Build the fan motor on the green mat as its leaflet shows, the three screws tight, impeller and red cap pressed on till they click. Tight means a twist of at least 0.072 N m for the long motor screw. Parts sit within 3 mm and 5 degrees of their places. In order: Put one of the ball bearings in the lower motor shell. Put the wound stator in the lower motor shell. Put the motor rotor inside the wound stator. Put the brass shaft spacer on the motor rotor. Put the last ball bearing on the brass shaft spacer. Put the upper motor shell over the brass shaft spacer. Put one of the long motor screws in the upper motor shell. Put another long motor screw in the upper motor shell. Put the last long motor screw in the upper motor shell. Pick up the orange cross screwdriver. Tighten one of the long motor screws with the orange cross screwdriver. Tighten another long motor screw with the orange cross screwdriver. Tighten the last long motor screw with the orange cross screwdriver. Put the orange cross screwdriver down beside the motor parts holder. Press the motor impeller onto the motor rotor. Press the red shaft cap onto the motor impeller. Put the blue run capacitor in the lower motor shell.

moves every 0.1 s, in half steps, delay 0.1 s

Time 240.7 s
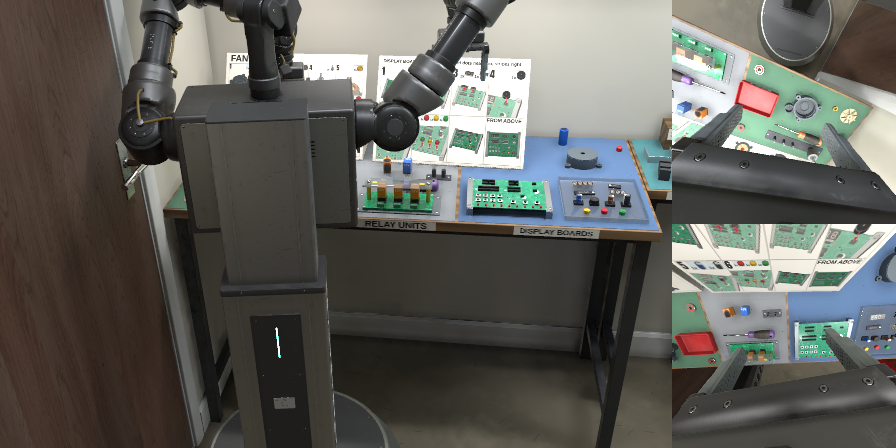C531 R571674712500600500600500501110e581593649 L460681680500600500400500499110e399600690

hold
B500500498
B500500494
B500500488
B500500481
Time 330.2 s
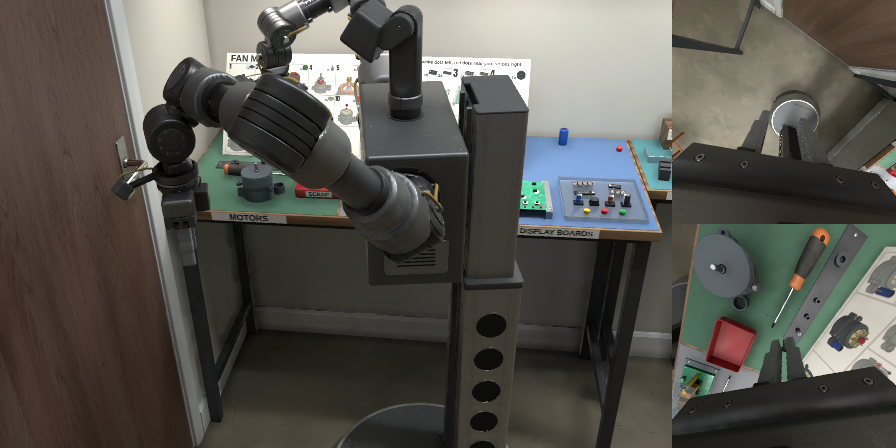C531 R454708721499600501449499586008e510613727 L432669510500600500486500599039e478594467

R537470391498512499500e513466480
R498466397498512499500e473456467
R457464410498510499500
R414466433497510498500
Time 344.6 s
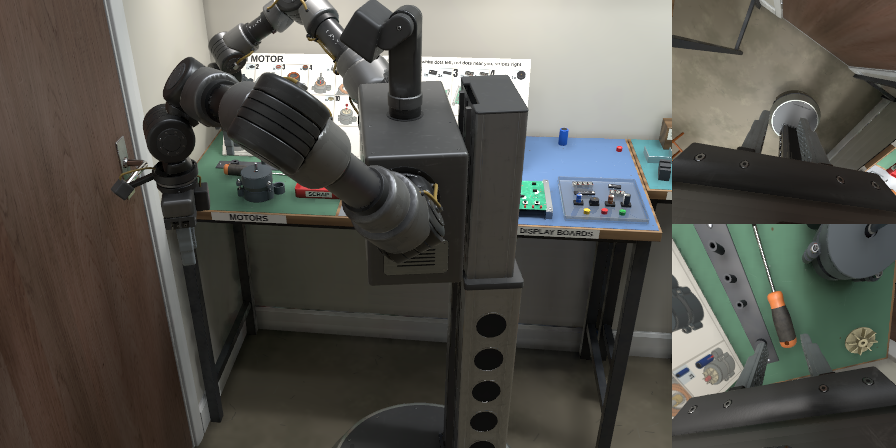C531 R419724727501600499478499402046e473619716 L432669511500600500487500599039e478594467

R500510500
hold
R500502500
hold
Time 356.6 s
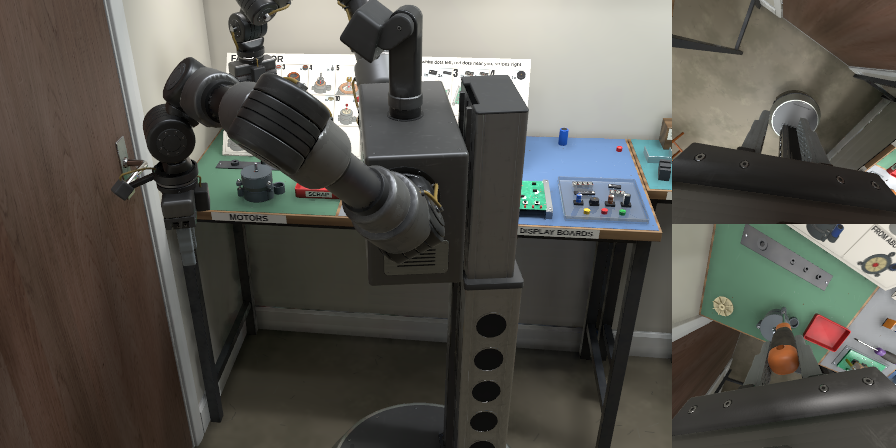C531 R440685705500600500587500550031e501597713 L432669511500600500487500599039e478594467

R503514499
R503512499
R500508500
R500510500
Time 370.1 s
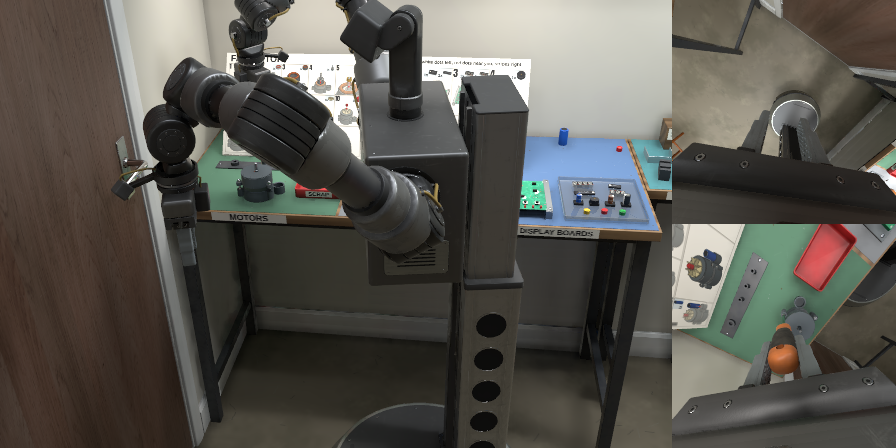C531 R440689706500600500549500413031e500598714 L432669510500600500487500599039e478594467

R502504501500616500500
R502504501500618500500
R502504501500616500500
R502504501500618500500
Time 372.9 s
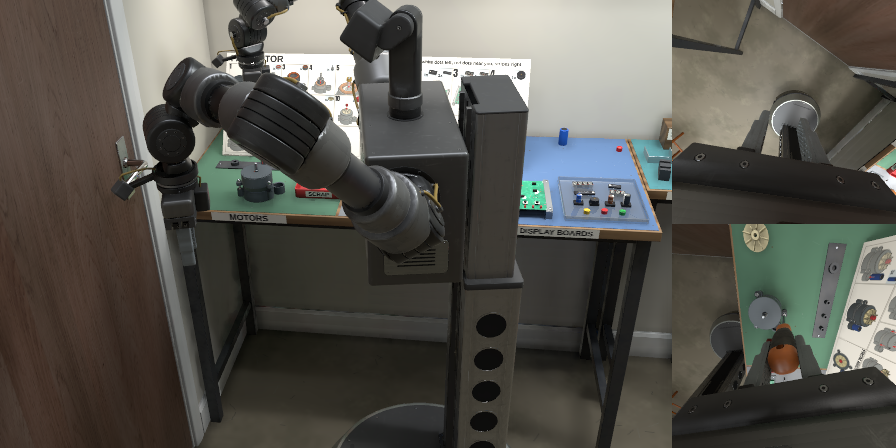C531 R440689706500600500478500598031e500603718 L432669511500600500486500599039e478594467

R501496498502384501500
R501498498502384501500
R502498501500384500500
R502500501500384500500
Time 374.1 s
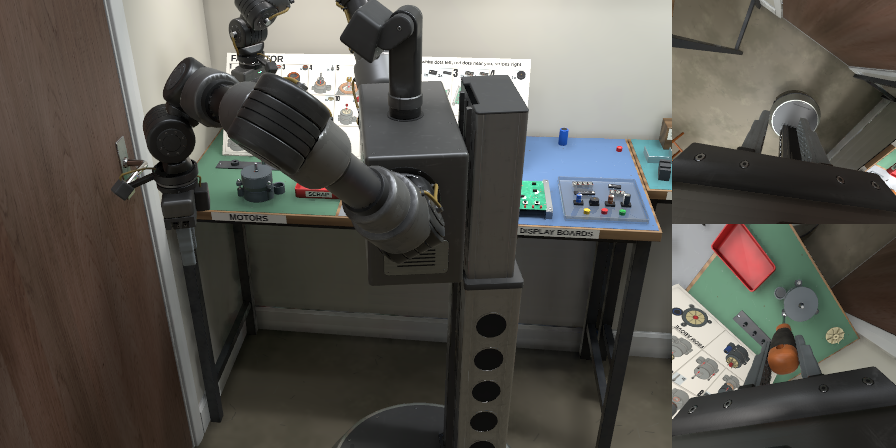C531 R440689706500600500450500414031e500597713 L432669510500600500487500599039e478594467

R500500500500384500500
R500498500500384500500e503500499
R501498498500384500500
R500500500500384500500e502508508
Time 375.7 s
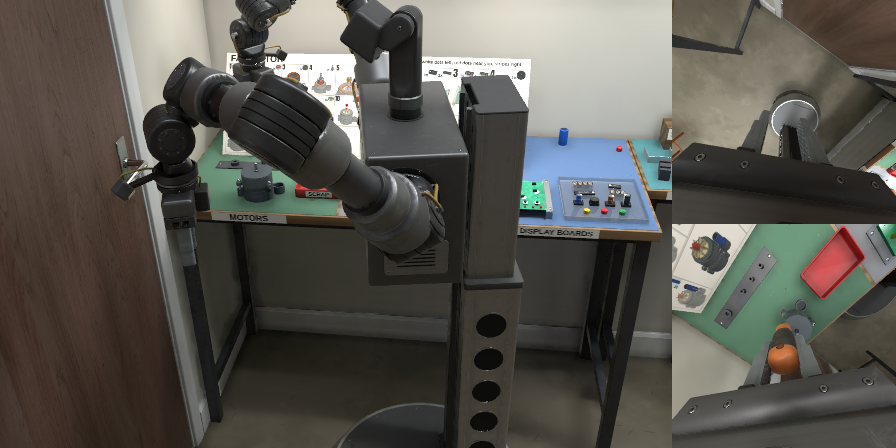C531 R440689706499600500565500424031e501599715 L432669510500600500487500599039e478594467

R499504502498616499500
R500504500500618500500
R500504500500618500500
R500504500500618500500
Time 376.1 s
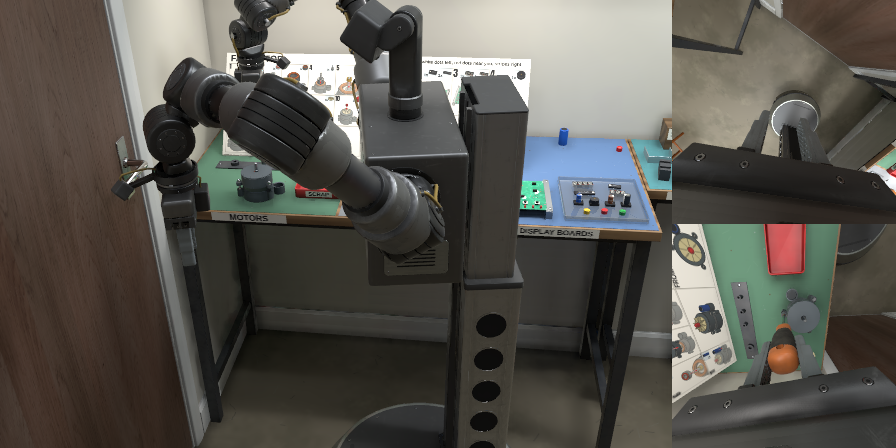C531 R440689706500600500492500400031e500601716 L432669510500600500487500599039e478594467

R499504502500618500500
R499504502500618500500
R501504503500618500500
R502502501500618500500
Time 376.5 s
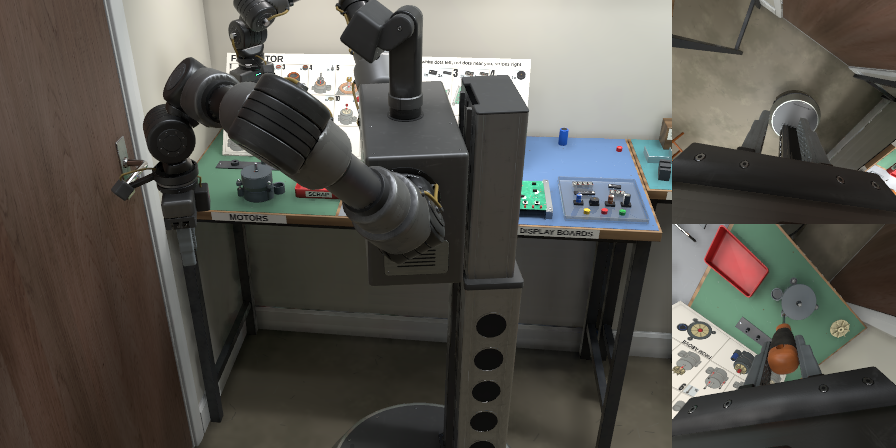C531 R440689706500600501423501436031e499603718 L432669510500600500487500599039e478594467

R502504501500618500500
R500504500500616500500e498498499
R500504500500618500500
R500504500500618500500
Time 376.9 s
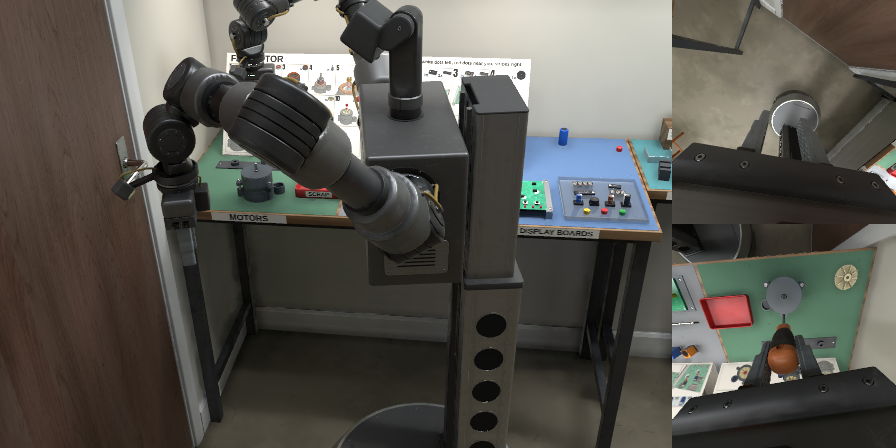C531 R440689706500600501401500511031e499605719 L432669511500600500487500599039e478594467

R500504500498618499500
R499504502498616499500e499502502
R500504500498618499500e500494496
R501504498500618500500
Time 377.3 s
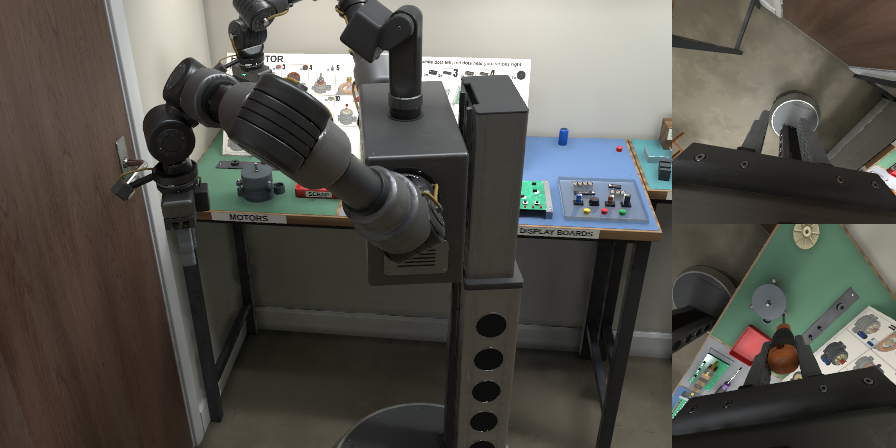C531 R440689706500600501438500578031e499605719 L432669511500600500487500599039e478594467

R501504498500616500500
R500504500497616501500
R500504500497618501500
R500502500497610501500e502504504
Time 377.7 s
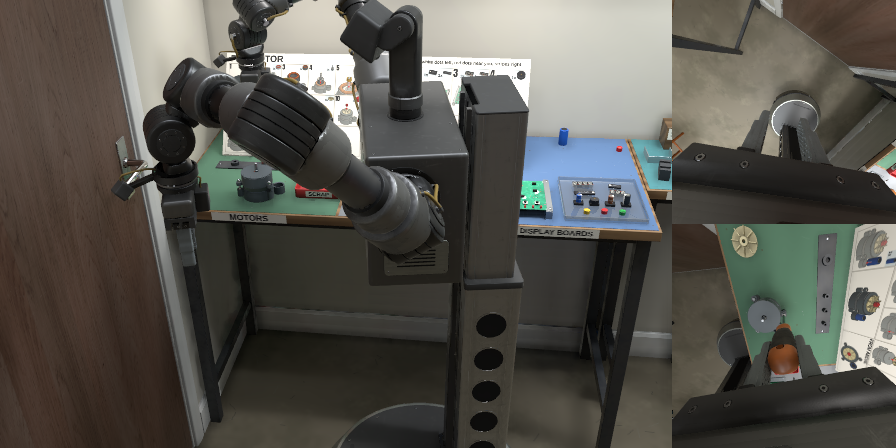C531 R440690706500600501513499599031e499605720 L432669510500600500486500599039e478594467

R500498500497572501500e505492496
R500494500498524499500
R499494497500462500500
R501496498500416500500
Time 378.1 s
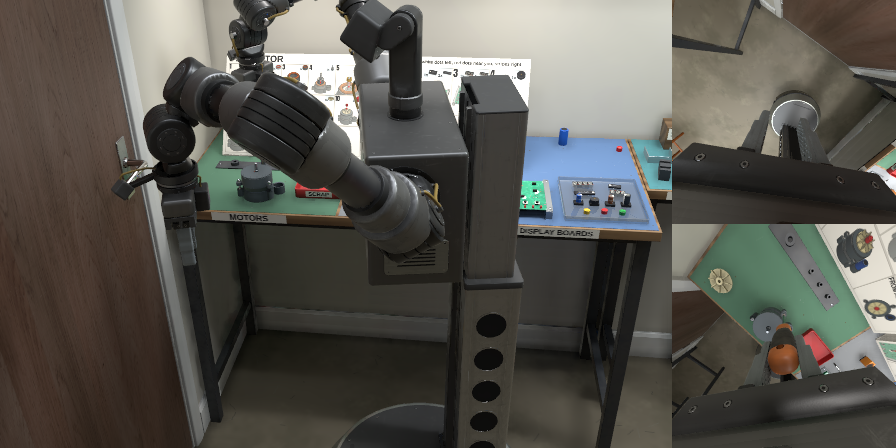C531 R440689706500600500560500580031e499605719 L432669511500600500487500599039e478594467

R500498500499388502500
R500498500500384500500
R500500500500384500500
R500500500500384500500
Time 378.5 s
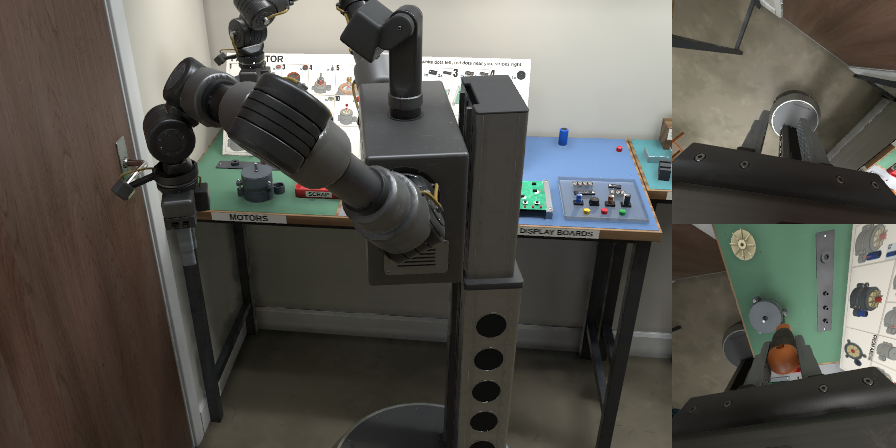C531 R440689706500600500498500600031e500603718 L432669511500600500487500599039e478594467

R500498500500382500500
R500498500500384500500
R500498500500384500500
R500498500500384500500
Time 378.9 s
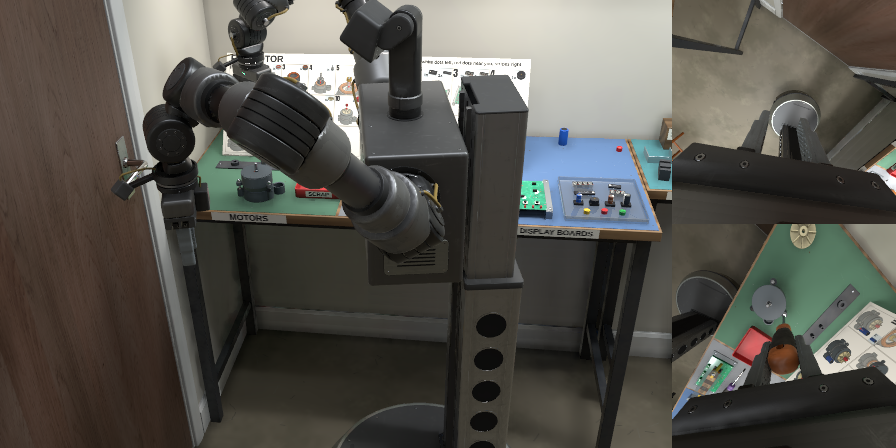C531 R440689706501600500427500569031e500600715 L432669511500600500487500599039e478594467

R501498498500384500500
R501500498502382501500
R501500498502382501500
R500500500500382500500e502504504
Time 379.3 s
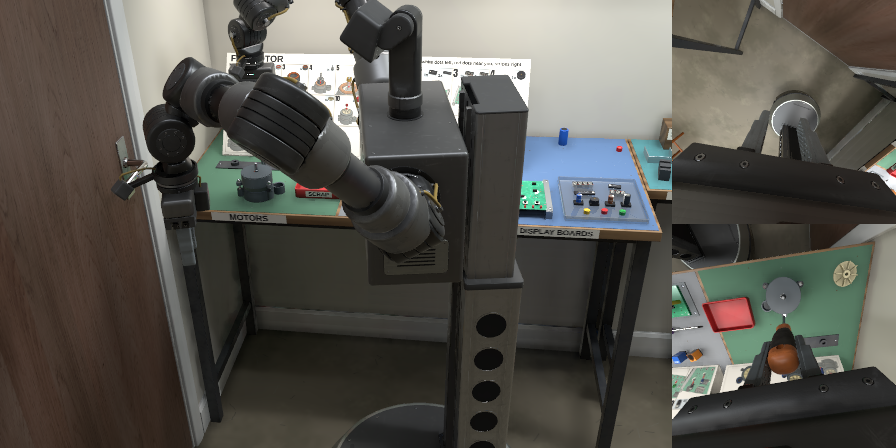C531 R440689706500600501400500496031e500597713 L432669511500600500487500599039e478594467

R502498501498384499500e503512511
R500500500498386499500
R500500500500384500500
R500500500500384500500e500494496
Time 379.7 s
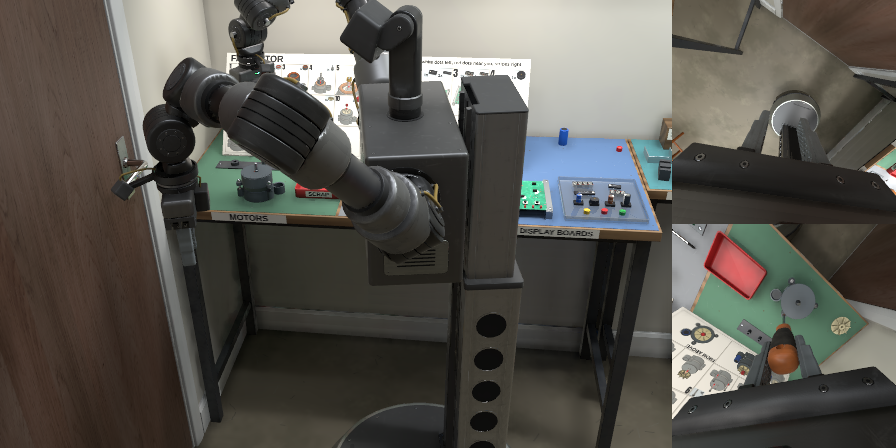C531 R440689706500600500433500426031e500598713 L432669511500600500486500599039e478594467

R501498498499382502500e504506509
R500500500500384500500
R500500500500384500500
R500500500500384500500
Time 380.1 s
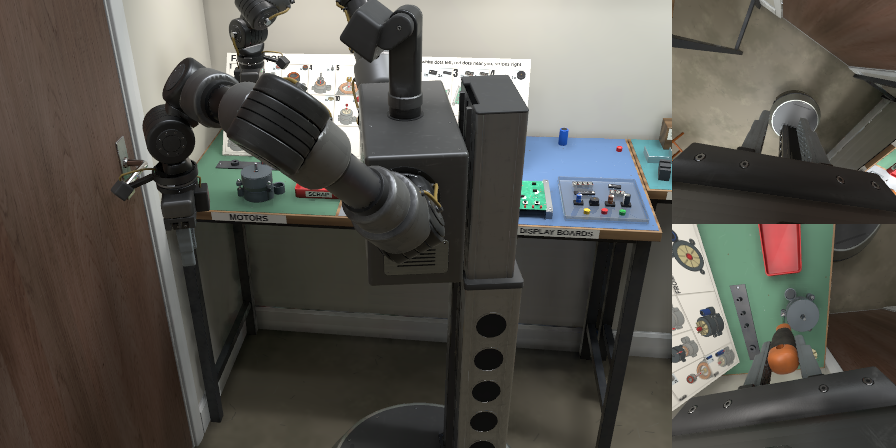C531 R440689706500600500507500400031e500598714 L432669510500600500487500599039e478594466

R501498498500382500500e503502499
R501498498500390500500
R500500500500428500500
hold
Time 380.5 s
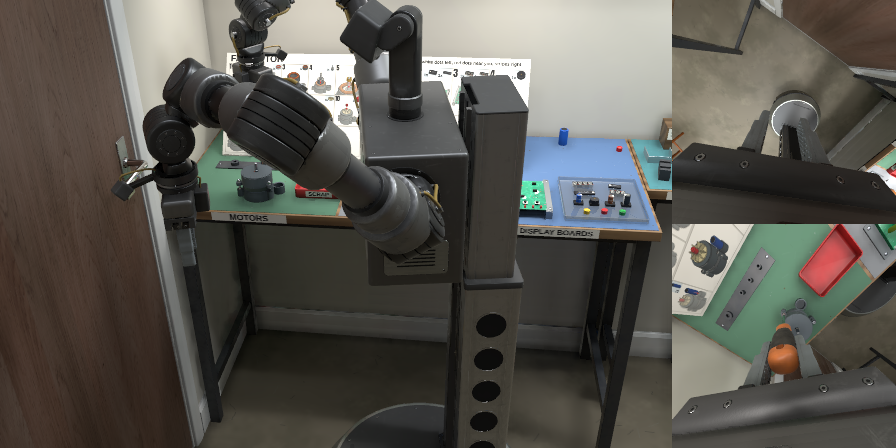C531 R440689705500600500575500434031e500597712 L432669510500600500486500599039e478594467

R500500500
R500498500500500500500
hold
hold
R502504501
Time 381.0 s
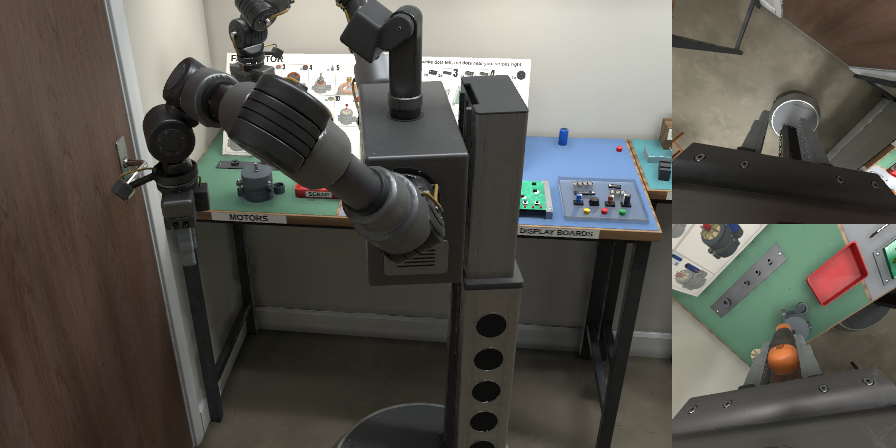C531 R440689706500600500584500445031e500597712 L432669510500600500487500599039e478594467

R503508502500506500500
R502508501500544500500
R499504502500586500500
R499504502500612500500
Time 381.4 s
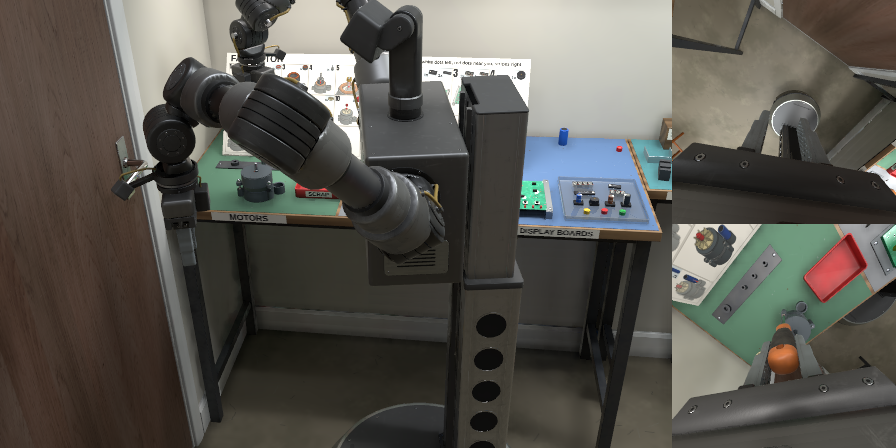C531 R440690706500600500573500431031e500597713 L433669510500600500487500599039e478594467

R499504502500618500500
R500504500500618500500
R500504500500618500500
R500504500500618500500
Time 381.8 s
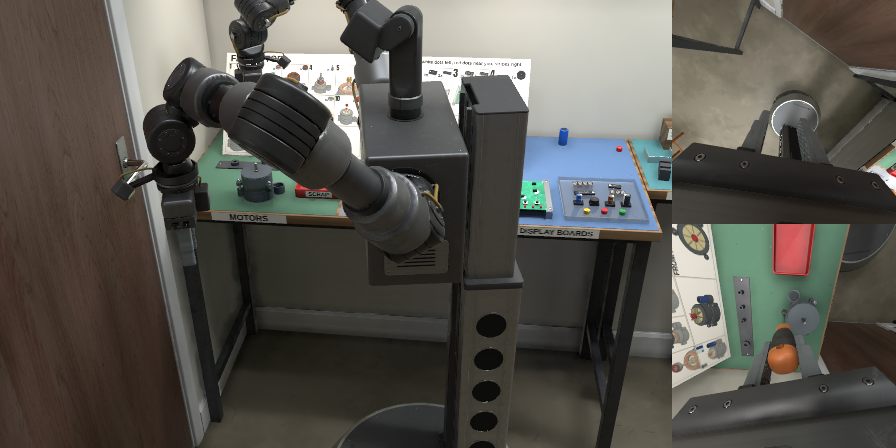C531 R440690706500600500503500400031e500600715 L432669510500600500487500599039e478594467

R500504500500618500500
R500504500500618500500
R500504500500620500500
R500504500500620500500
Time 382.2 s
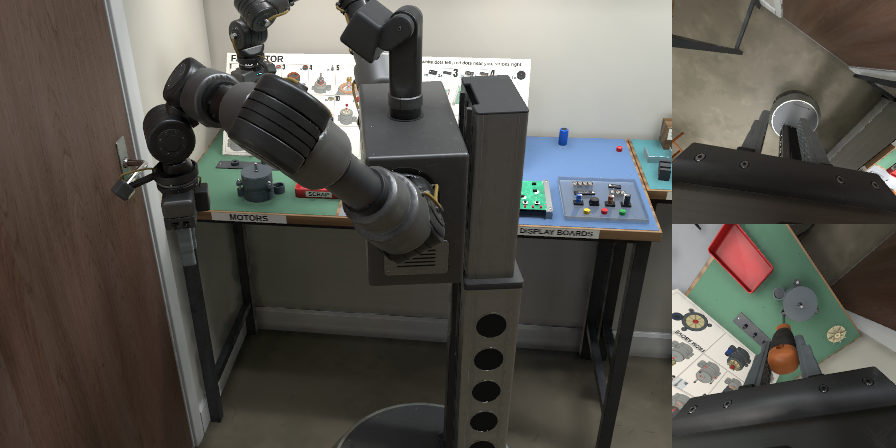C531 R440690706500600500430500428031e500602717 L432669510500600500487500599039e478594467

R500504500500618500500
R500504500500618500500
R501504503500618500500
R502504501500618500500
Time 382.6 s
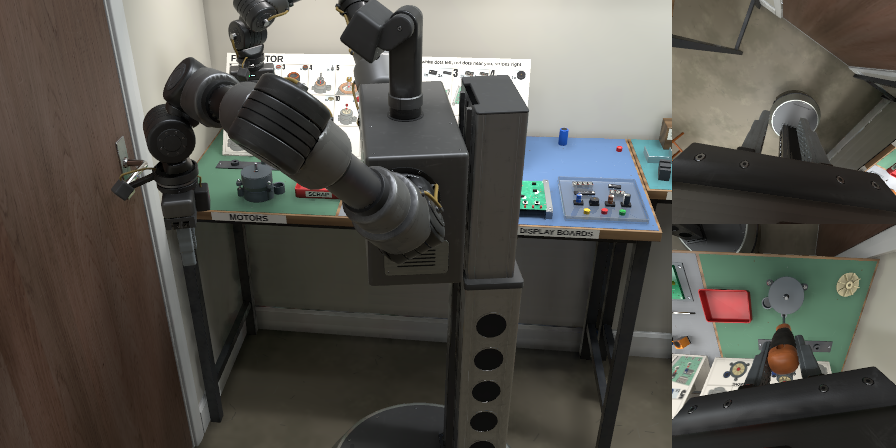C531 R440690706500600501400500500031e499604718 L432669510500600500487500599039e478594467

R502504501500616500500e501502503
R502504501500618500500
R499504502498618499500
R499504502498620499500
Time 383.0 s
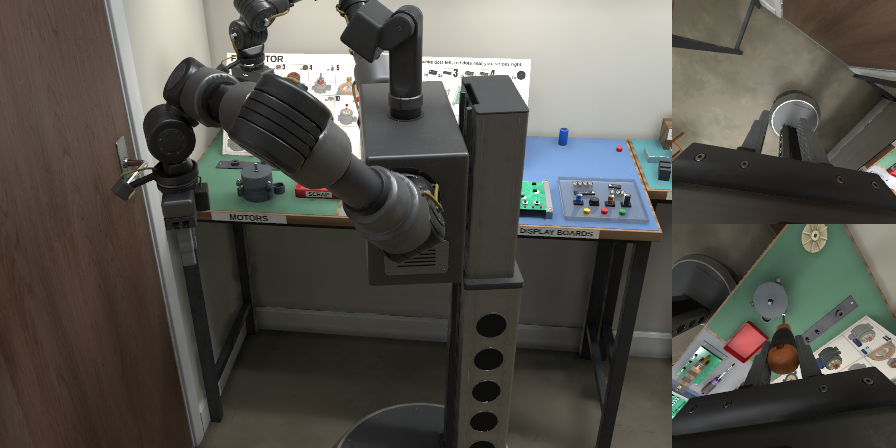C531 R440690706500600501430499571031e499605719 L433669510500600500487500599039e478594467

R500504500498620499500e501504503
R500504500500618500500e503490495
R501504498500618500500
R501504498500620500500
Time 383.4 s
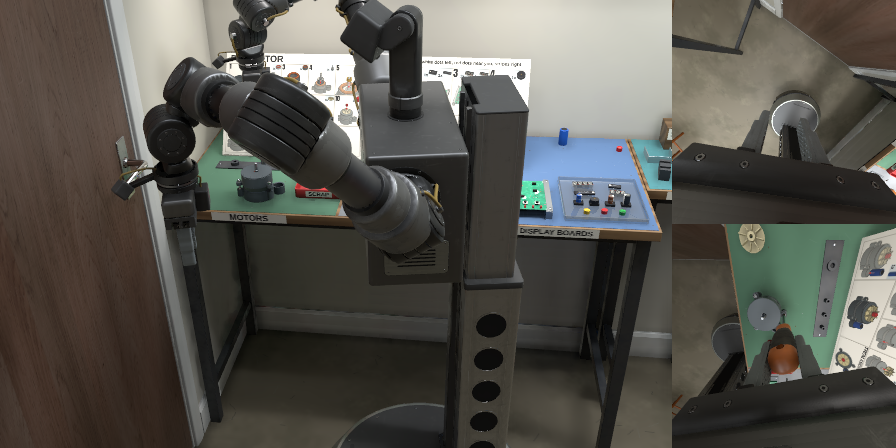C531 R440690706500600500502500600031e499605719 L433669510500600500487500599039e478594467

R500504500500612500500
R502498501497574501500
R502494501497524501500
R500494500500460500500
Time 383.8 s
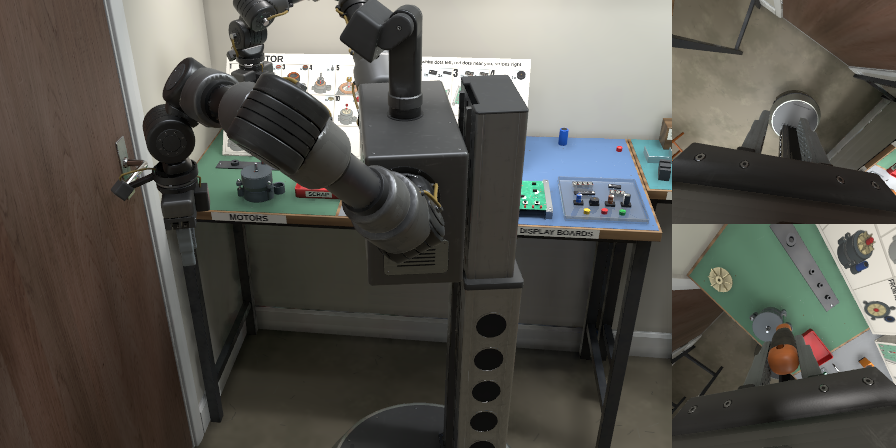C531 R440690706500600500560500580031e499606720 L432669511500600500487500599039e478594466

R501496498500412500500
R501498498500386500500
R500498500500380500500
R499498502500380500500
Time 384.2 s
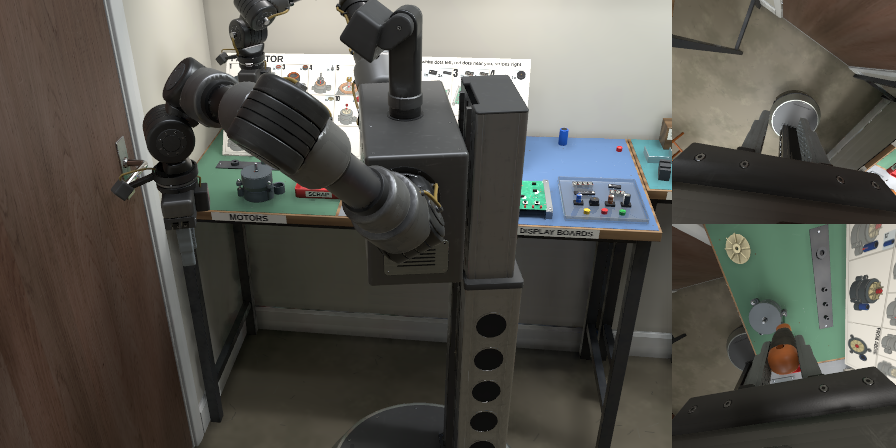C531 R440689706500600500506500600031e500604719 L432669510500600500486500599039e478594467

R498500499500380500500
R500500500500380500500e499494494
R500498500500388500500
R500498500500426500500
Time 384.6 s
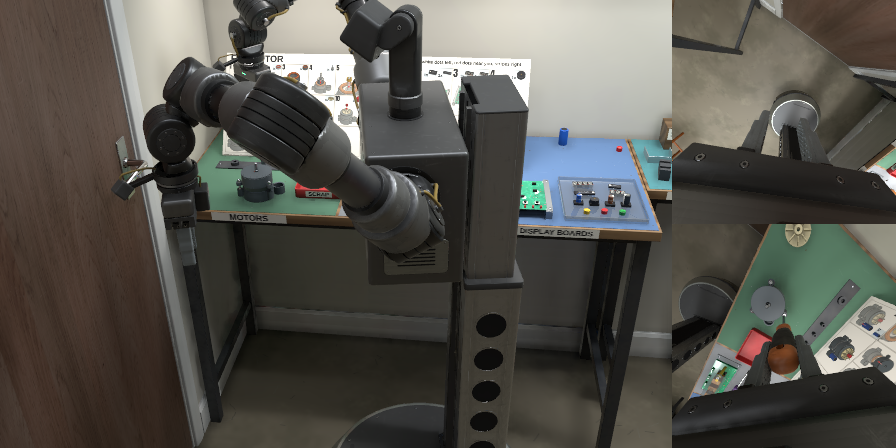C531 R440689706500600500431500573031e500602717 L432669510500600500487500599039e478594467

R500498500502470501500
R500500500500494500500
hold
R500500500500500500500
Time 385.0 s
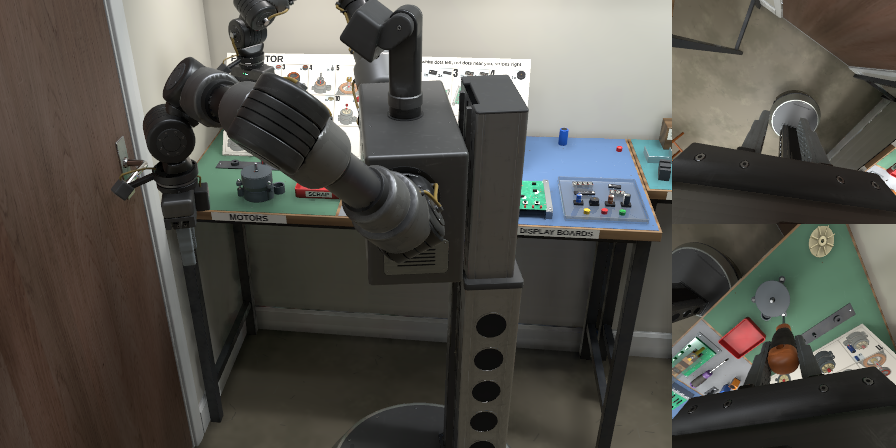C531 R440689706500600500416500555031e500601717 L432669511500600500487500599039e478594467

R500502500
R500508500
R500508500500524500500
R500506500500566500500
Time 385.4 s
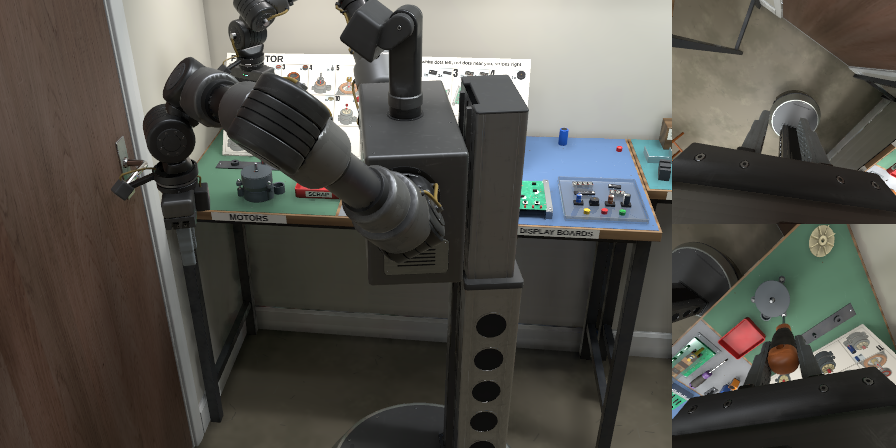C531 R440690706500600500417500556031e499602717 L432669510500600500487500599039e478594467

R500504500500604500500
R500506500500618500500
R500506500497596501500
R500506500497552501500
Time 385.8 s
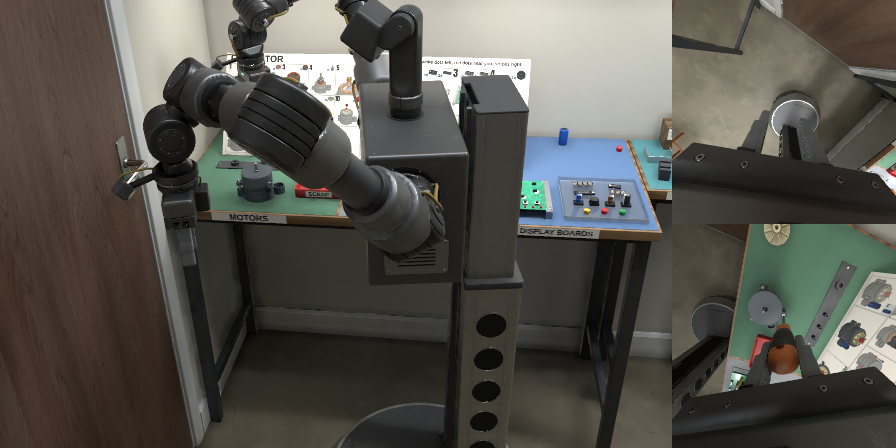C531 R440690706501600501469499595031e499603718 L433669510500600500487500599039e478594466

hold
hold
hold
R498498499
R498490499500494500500
